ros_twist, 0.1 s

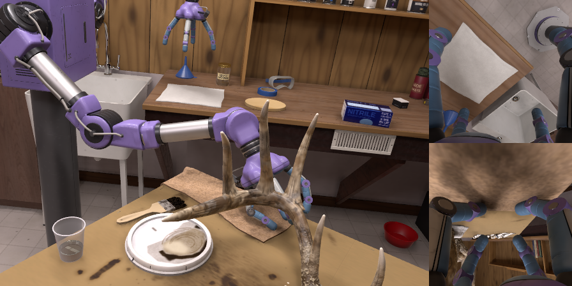R 859 -468 40, 57 -40 -72, 82 28 49, 72, tips 0 -45 178, 46 0 178, 0 47 179, -47 0 179. L 443 406 298, 0 0 -100, 0 -100 0, 195, tips 0 110 179, 110 0 179, 0 -110 179, -110 0 179. Camera 698 -1289 583, -5 91 -41, 99 10 9

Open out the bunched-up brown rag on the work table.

right_twist: {linear: {x: 0.050, y: -0.052, z: 0.004}, angular: {x: -0.07, y: -0.10, z: -0.01}}
right_gripper: {position: 0.079}
right_thumb: {thumb_x: 0.000, thumb_y: 0.000, thumb_z: 0.000}
right_index: {index_x: 0.000, index_y: 0.000, index_z: 0.000}
right_middle: {middle_x: 0.000, middle_y: 0.000, middle_z: 0.000}
right_ring: {ring_x: 0.000, ring_y: 0.000, ring_z: 0.000}
left_twist: {linear: {x: 0.000, y: 0.000, z: 0.000}, angular: {x: 0.00, y: 0.00, z: 0.00}}
left_gripper: {position: 0.195}
left_thumb: {thumb_x: 0.000, thumb_y: 0.000, thumb_z: 0.000}
left_index: {index_x: 0.000, index_y: 0.000, index_z: 0.000}
left_middle: {middle_x: 0.000, middle_y: 0.000, middle_z: 0.000}
left_ring: {ring_x: 0.000, ring_y: 0.000, ring_z: 0.000}
